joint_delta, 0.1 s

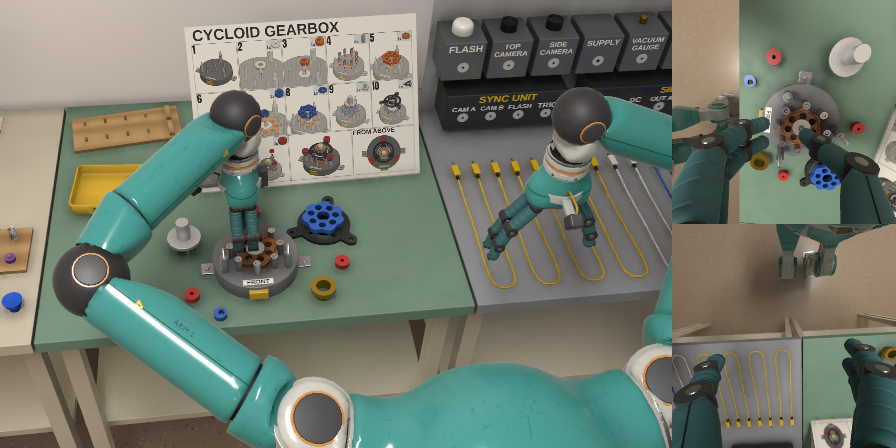R joints 139 66 -47 117 131 -115 7, 346 -136 205, 0 0 -100, 0 100 0, 126, tips 0 -75 146, 12 74 147, -12 74 147. L joints 144 89 -86 103 -67 102 51, 488 294 120, -1 0 -100, 100 7 -1, 31, tips 0 25 145, 12 -24 147, -12 -24 146. Torso joints 279. Base. Camera -418 302 1081, 68 -12 -72, -13 -99 4

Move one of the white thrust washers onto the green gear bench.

L478456502462484478466501t500501500i500499500m500500500
